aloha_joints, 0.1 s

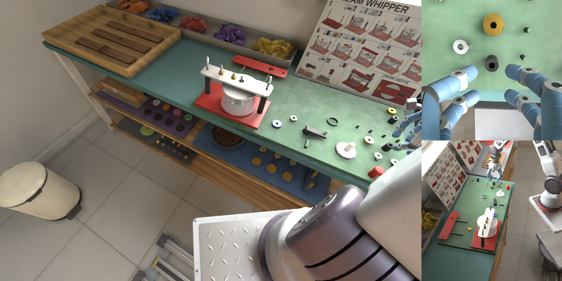R joints 58 29 118 0 34 -28, 553 -408 67, 0 0 -100, 86 -52 0, 33, tips 18 -24 146, 18 24 147, -18 24 147, -18 -24 147. Torso joints 355. Head -5 56. Camera 301 184 534, 55 -5 -83, -9 -100 0
[1.019, 0.499, 2.054, 0.006, 0.589, -0.482, 0.26, 0.018, -0.024, 0.146, 0.018, 0.024, 0.147, -0.018, 0.024, 0.147, -0.018, -0.024, 0.147, 0.355, -0.086, 0.986]

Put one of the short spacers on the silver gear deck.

[1.018, 0.508, 2.056, 0.006, 0.577, -0.481, 0.26, 0.018, -0.024, 0.147, 0.018, 0.024, 0.146, -0.018, 0.024, 0.146, -0.018, -0.024, 0.146, 0.355, -0.085, 0.986]
